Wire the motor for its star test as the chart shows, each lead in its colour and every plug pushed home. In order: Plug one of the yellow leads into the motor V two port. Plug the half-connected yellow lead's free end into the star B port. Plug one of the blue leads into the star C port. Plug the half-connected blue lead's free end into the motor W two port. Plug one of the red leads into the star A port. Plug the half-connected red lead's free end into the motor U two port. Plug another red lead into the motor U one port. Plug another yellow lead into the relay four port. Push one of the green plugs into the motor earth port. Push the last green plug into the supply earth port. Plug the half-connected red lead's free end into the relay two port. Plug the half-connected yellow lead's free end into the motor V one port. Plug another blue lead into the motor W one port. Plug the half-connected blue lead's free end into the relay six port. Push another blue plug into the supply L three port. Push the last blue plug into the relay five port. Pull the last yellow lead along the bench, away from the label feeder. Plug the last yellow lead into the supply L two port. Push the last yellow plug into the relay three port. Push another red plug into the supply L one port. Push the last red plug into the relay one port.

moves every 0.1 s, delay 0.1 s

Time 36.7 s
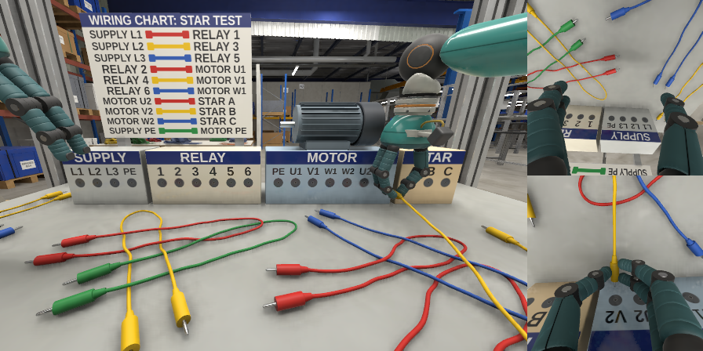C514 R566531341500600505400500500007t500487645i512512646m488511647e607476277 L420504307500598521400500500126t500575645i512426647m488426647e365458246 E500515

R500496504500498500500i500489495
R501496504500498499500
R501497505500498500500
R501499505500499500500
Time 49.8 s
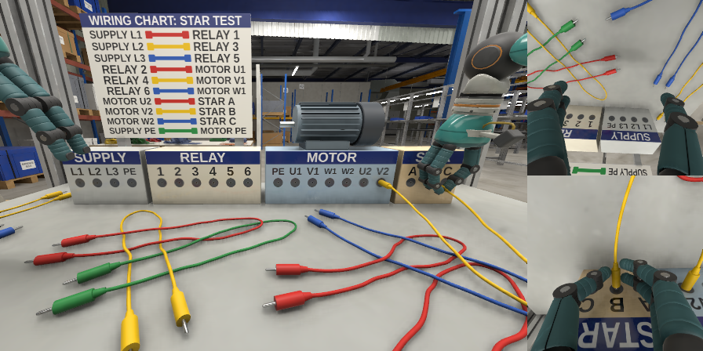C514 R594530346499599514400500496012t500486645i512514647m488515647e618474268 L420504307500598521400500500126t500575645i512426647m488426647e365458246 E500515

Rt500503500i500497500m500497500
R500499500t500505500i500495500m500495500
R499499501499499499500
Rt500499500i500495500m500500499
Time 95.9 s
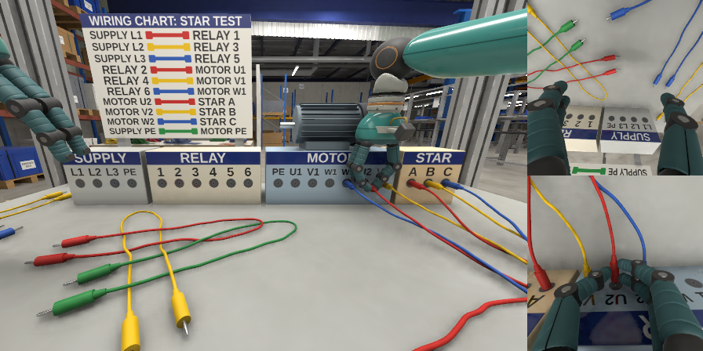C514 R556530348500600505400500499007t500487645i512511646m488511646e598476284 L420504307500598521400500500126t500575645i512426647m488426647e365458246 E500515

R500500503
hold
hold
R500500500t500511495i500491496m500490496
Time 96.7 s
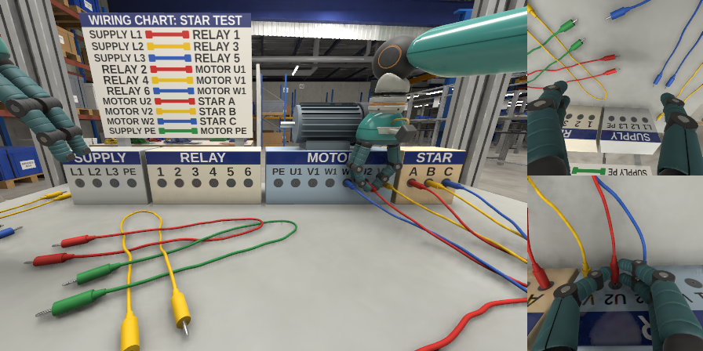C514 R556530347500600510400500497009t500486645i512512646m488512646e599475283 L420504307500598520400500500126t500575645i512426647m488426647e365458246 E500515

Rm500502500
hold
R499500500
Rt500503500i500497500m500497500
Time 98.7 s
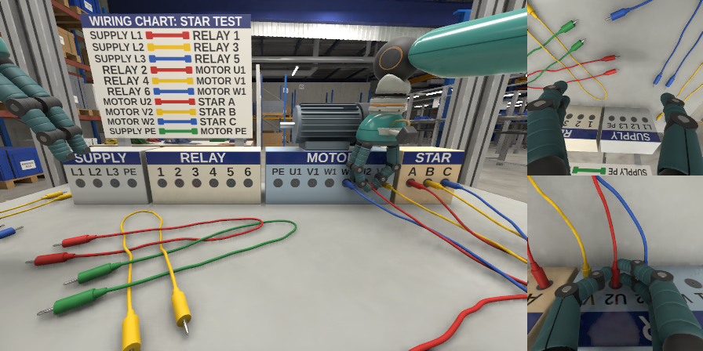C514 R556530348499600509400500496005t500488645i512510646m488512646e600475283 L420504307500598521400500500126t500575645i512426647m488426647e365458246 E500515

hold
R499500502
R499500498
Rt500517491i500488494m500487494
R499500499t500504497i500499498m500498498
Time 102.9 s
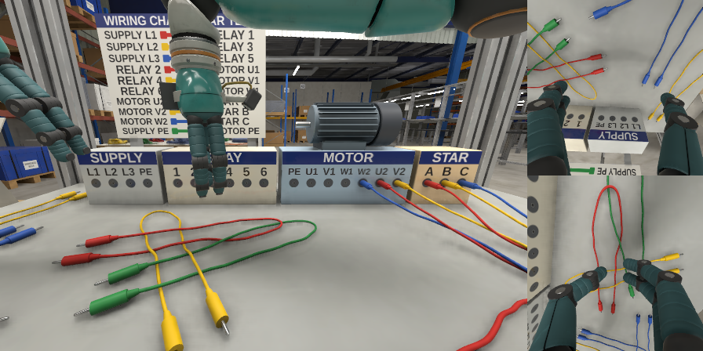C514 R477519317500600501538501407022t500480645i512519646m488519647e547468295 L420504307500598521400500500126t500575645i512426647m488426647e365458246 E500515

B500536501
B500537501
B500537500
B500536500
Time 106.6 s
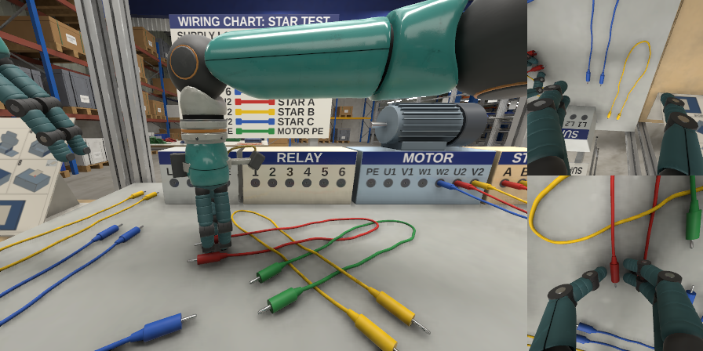C514 R478541315500600500535500406022t500480645i512519646m488519646e549481294 L420504307500598521400500500126t500575645i512426647m488426647e365458246 E500515

Rt500505500m500496500
Rt500505500i500496500
Rt500505500i500496500m500496500
Rt500505500i500496500m500496500
Rt500505500i500496500
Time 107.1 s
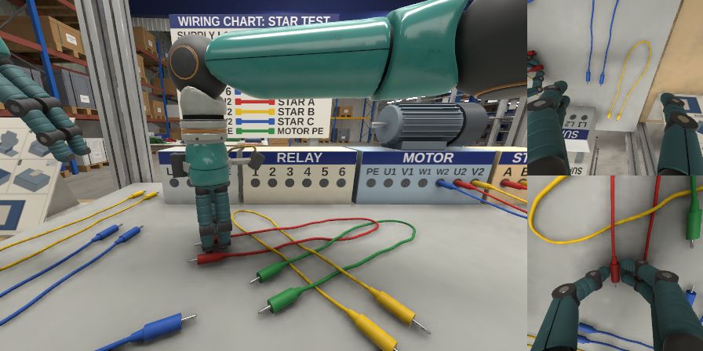C514 R478541315500600500535500406013t500485645i512515646m488515646e549481294 L420504307500598521400500500126t500575645i512426647m488426647e365458246 E500515

Rt500501500i500496500m500496500
Rt500503498i500498499m500499499
Rt500507497i500496498m500496498
Rt500512495i500493497m500494497
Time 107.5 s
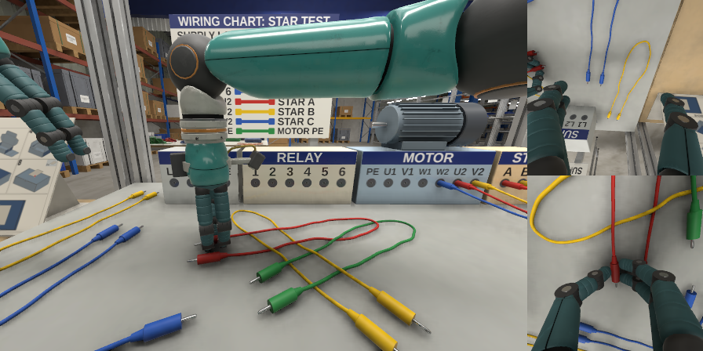C514 R478541315500600500535500406010t500486646i512513647m488513646e549481294 L420504307500598521400500500126t500575645i512426647m488426647e365458246 E500515

hold
Rm500493498
Ri500492497
R500500500
R500495500
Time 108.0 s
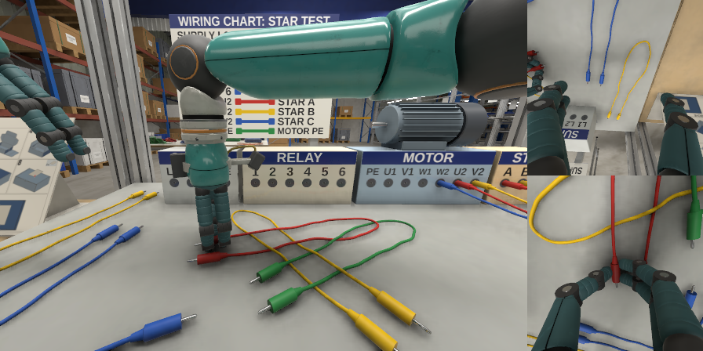C514 R478541315500600500535500406008t500488645i512513646m488513646e549481294 L420504307500598521400500500126t500575645i512426647m488426647e365458246 E500515

R501488500500501500500
R508478503500505500500
R517473505499510501500
R530474509499518501500
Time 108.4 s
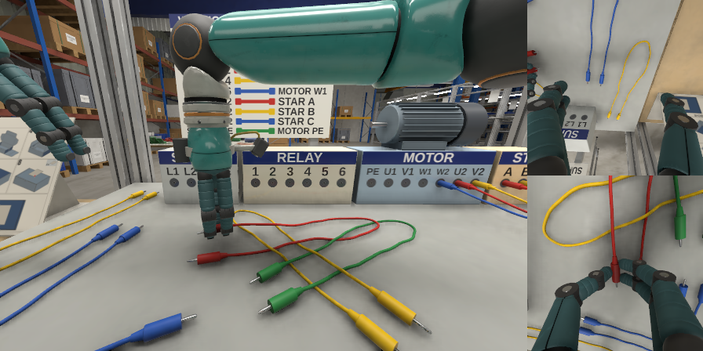C514 R481534316500600500531500405008t500488645i512513646m488513646e551479294 L420504307500598521400500500126t500575645i512426647m488426647e365458246 E500515

R542478513500525501500e537487501
R548483515500529501500
R549487515499529501500
R549490515499530501500
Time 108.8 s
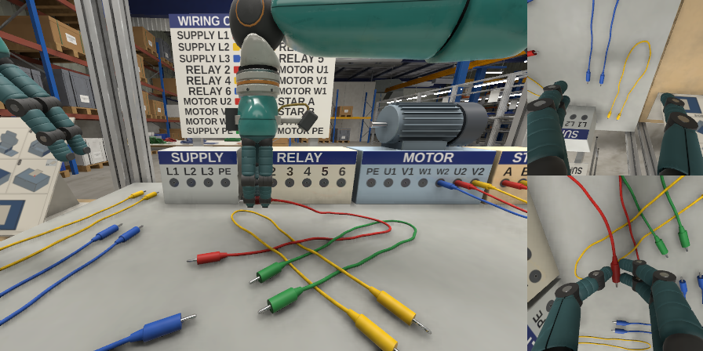C514 R498525321498600500494500400008t500488645i512513646m488513646e566474295 L420504307500598521400500500126t500575645i512426647m488426647e365458246 E500515

R550492515500530501500
R551494516500531501500
R551496515500530501500
R550497516500530500500
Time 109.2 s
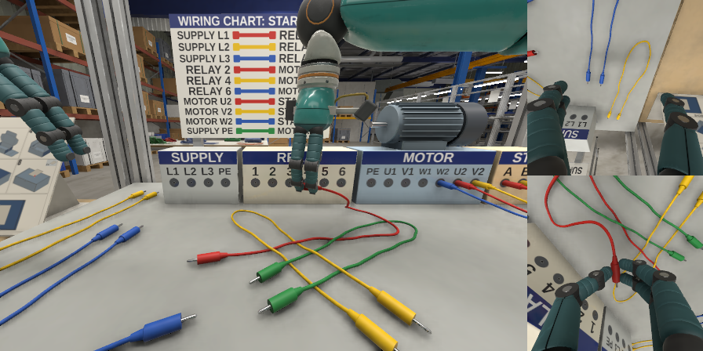C514 R520522328497600501451500413008t500488645i512513646m488513646e583473291 L420504307500598521400500500126t500575645i512426647m488426647e365458246 E500515

R551499516500531500500e531495486
R550500516501530500500
R550502515501530501500
R551504515501530501500
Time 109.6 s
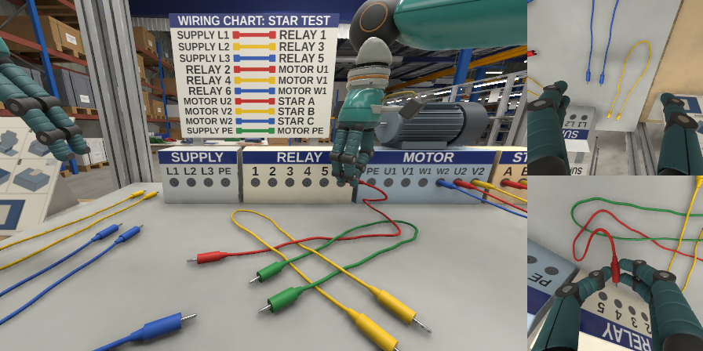C514 R542522335498600503418500443008t500488645i512513646m488513646e596471285 L420504307500598521400500500126t500575645i512426647m488426647e365458246 E500515

R551506516501530500500
R549509515501530500500
R547513514501528500500
R534515510501520500500
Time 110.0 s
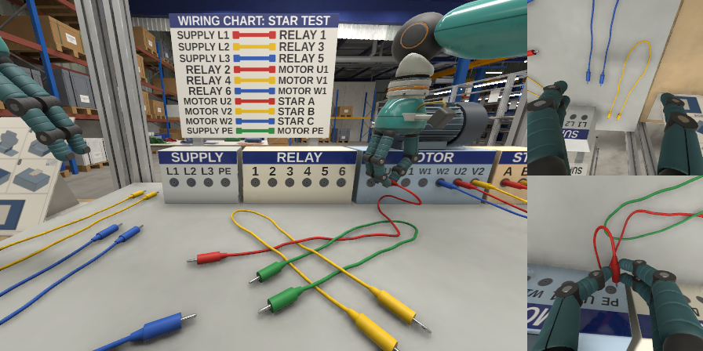C514 R563525341499600504401500485008t500488645i512513646m488513646e605472279 L420504307500598521400500500126t500575645i512426647m488426647e365458246 E500515

R519514506501511500500
R508508503500505500500
R502504501
hold
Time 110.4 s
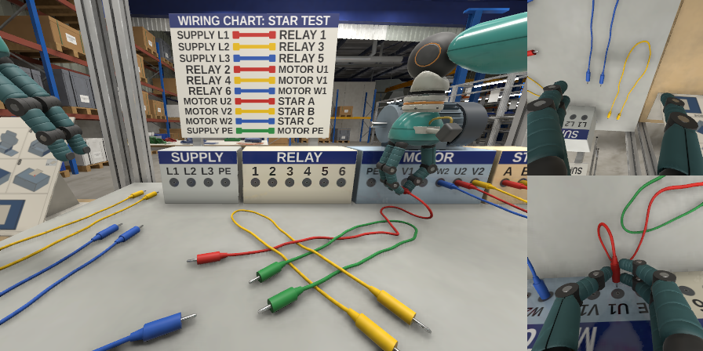C514 R571530344499600504400499501008t500488645i512513646m488513646e608474277 L420504307500598521400500500126t500575645i512426647m488426647e365458246 E500515

hold
hold
Rt500509496m500492497
R500498501t500512495i500490496m500489496
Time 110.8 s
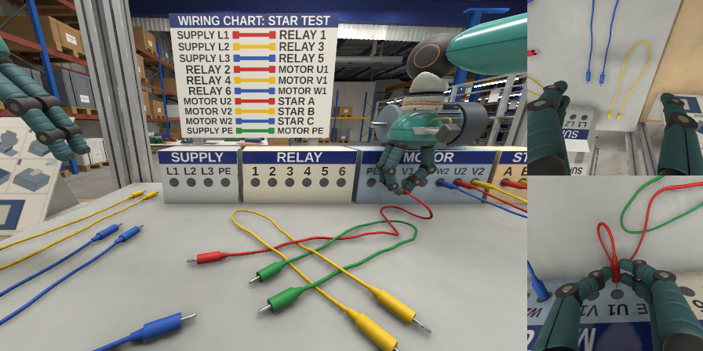C514 R571530344500600504400500501008t500488645i512513646m488513646e608475277 L420504307500598521400500500126t500575645i512426647m488426647e365458246 E500515

R500497503t500513494i500489496m500489495
R500496504500501500500
R500498503
R500499502
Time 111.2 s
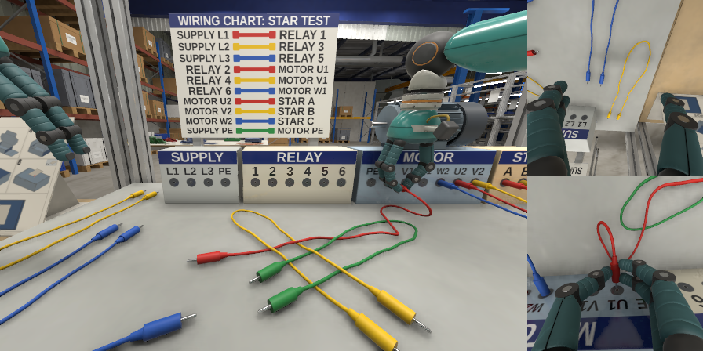C514 R571529345500600505400500501007t500488645i512512646m488512646e607474278 L420504307500598521400500500126t500575645i512426647m488426647e365458246 E500515

R500500503
R500500504
R500500505
R500500505
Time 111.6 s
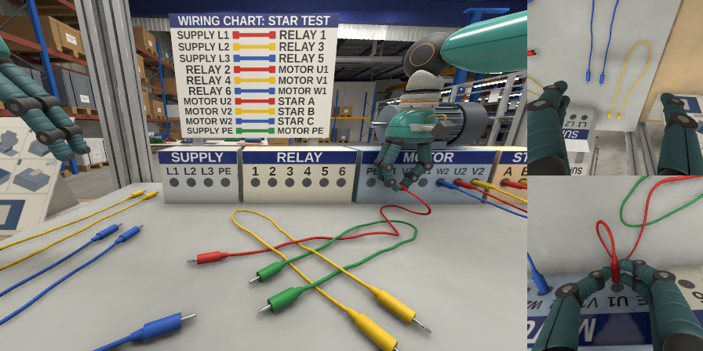C514 R571529346500600504400500502007t500488645i512512646m488512646e606474278 L420504307500598521400500500126t500575645i512426647m488426647e365458246 E500515

R500500505501500499500
R500499505
R500499504
hold
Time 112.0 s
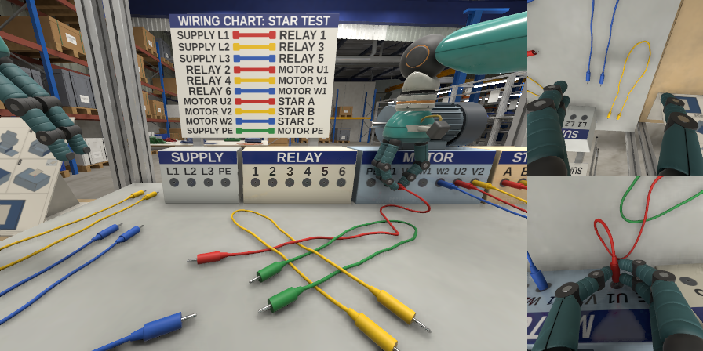C514 R571529348501600505400500501007t500488645i512512646m488513646e605474280 L420504307500598521400500500126t500575645i512426647m488426647e365458246 E500515

hold
R500500501
Rt500509496i500493497m500493497
R500500500t500502499i500498499m500498499
R500500498502499500500t500499500i500501500m500501500
R500503495506497500500t500498500i500502500m500502500e513497490
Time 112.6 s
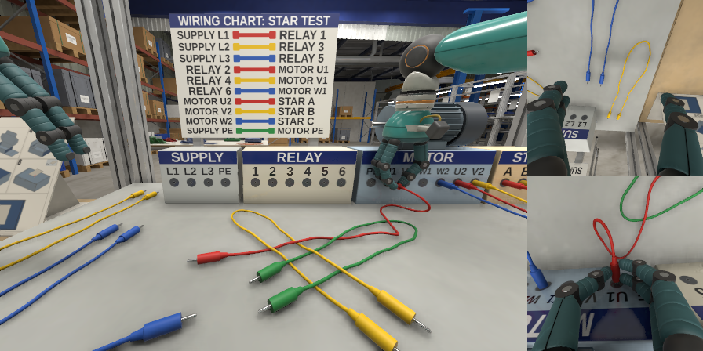C514 R571529348501600505400500501009t500487645i512513646m488513646e604474280 L420504307500598521400500500126t500575645i512426647m488426647e365458246 E500515

R499505493508495500500m500502500
hold
R500502498502499501500m500499500
R500500500
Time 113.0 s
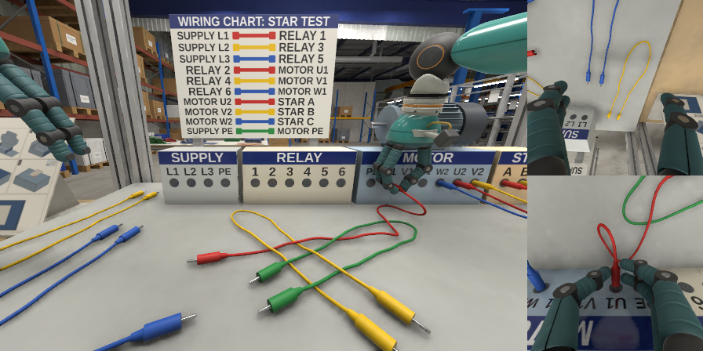C514 R570530346500599514400501497012t500486645i512514646m488515646e609474276 L420504307500598521400500500126t500575645i512426647m488426647e365458246 E500515

R500500500500500500500
Rt500504500i500496500m500497500
R499500500499501500500
R499500500498502500500t500499500m500500501
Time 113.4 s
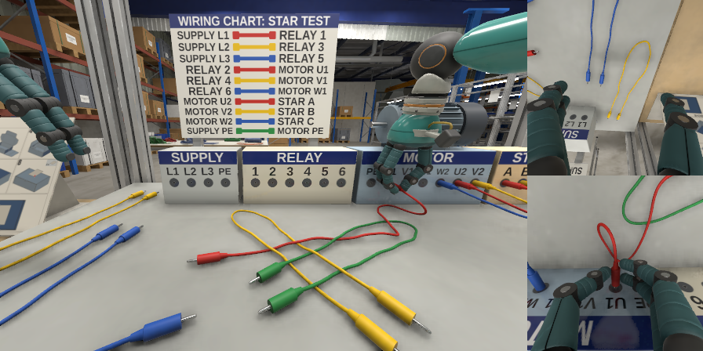C514 R570530346500599514400500497010t500487645i512513646m488514646e610474275 L420504307500598521400500500126t500575645i512426647m488426647e365458246 E500515

Rt500502499i500499500
Rt500512495i500493497m500492497
R500499500499499500500t500522489i500486494m500484493
R500498501498498500500t500526486i500481491m500480491
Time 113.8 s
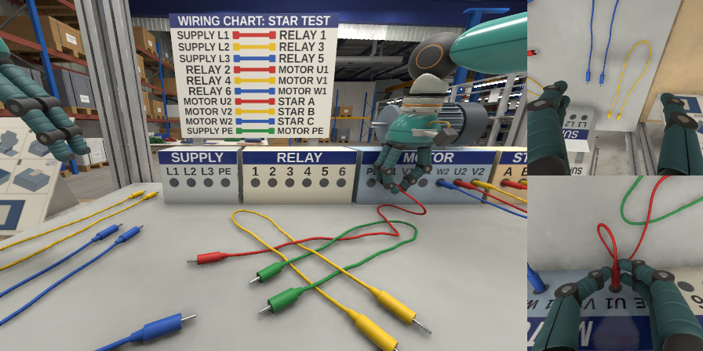C514 R570530346500599512400500498007t500488645i512512646m488513646e609474276 L420504307500598521400500500126t500575645i512426647m488426647e365458246 E500515

R500499503
R500500505
R500499506
R500499508
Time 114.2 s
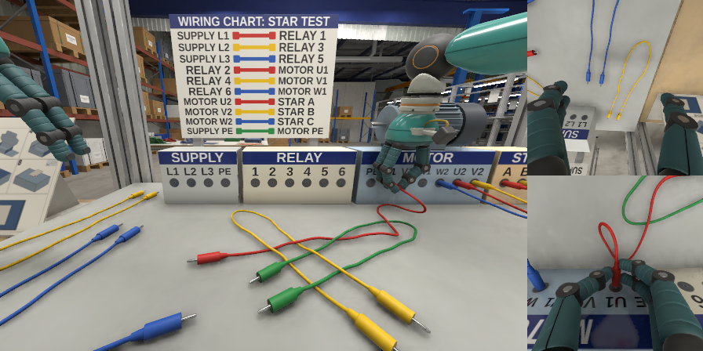C514 R570530347500600510400500497005t500490645i512512646m488513646e608474277 L420504307500598521400500500126t500575645i512426647m488426647e365458246 E500515

R500500509
R500499509
R499499507
R499499506
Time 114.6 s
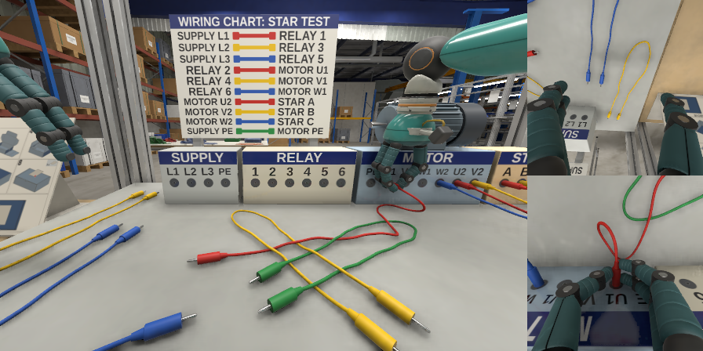C514 R570530348500600509400500496005t500490645i512512646m488513646e606474278 L420504307500598521400500500126t500575645i512426647m488426647e365458246 E500515

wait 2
R499499502
R499499498
R499500498t500516491i500487494m500486494
Rt500503497i500498498m500497498
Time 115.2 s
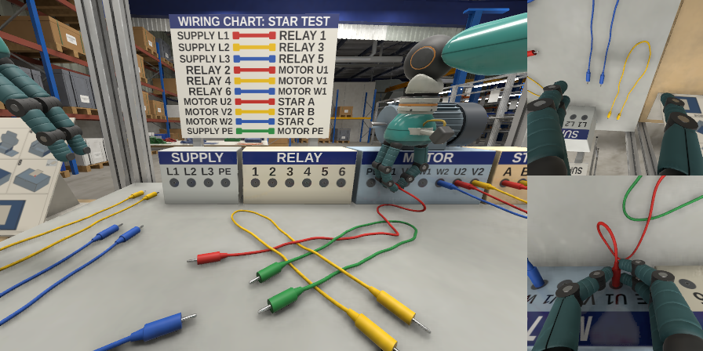C514 R570530348500599510400500496005t500490645i512511646m488513646e607474278 L420504307500598521400500500126t500575645i512426647m488426647e365458246 E500515

Rt500493500i500505500m500504500
Rt500492501i500507501m500506501
Rt500492501i500507501
R500498499t500496501i500504501
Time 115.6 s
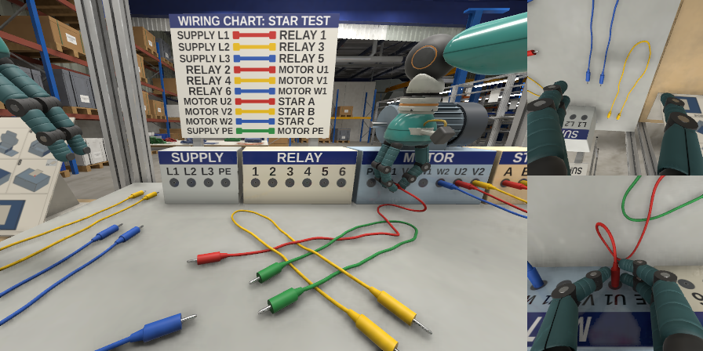C514 R570530348500599510400500497013t500484644i512514646m488515646e607474277 L420504307500598521400500500126t500575645i512426647m488426647e365458246 E500515

R501489499i500501500m500501500
R499480496500503500500i500501500m500501499
R490480484499519501500m500501500
R480486471499537502500m500501500
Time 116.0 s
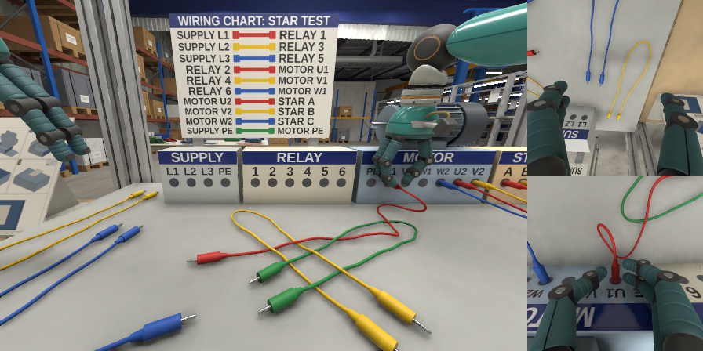C514 R570525347500599511400500498021t500480645i512518646m488518647e608472277 L420504307500598521400500500126t500575645i512426647m488426647e365458246 E500515

R475493465499546502500
R474499464498548502500e502498498
R474502463498549503500
R475502464498549503500
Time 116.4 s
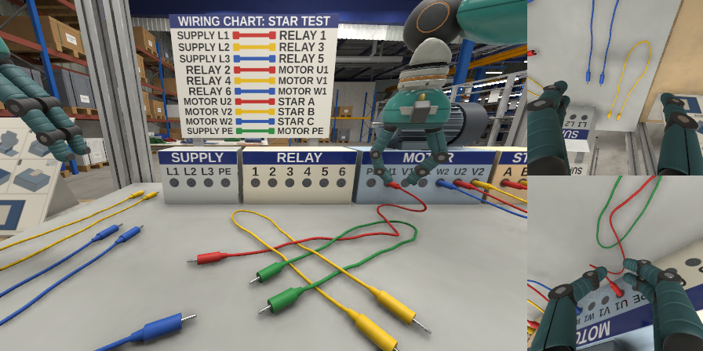C514 R561522333504600507417499556022t500480645i512519647m488519647e609471276 L420504307500598521400500500126t500575645i512426647m488426647e365458246 E500515

R474504463498549503500
R474504464499549503500
R474505464499549503500
R475506463499549504500e498504502
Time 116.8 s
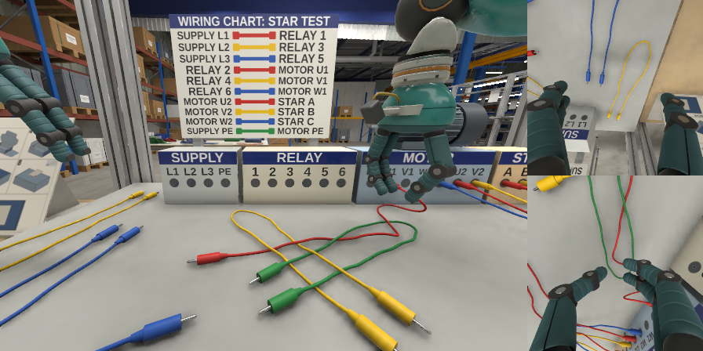C514 R550523317505600503474498597022t500480645i512519647m488519647e609473276 L420504307500598520400500500126t500575645i512426647m488426647e365458246 E500515

R475507464500549503500
R475507464500549503500
R474508463500549503500
R476510465500547503500
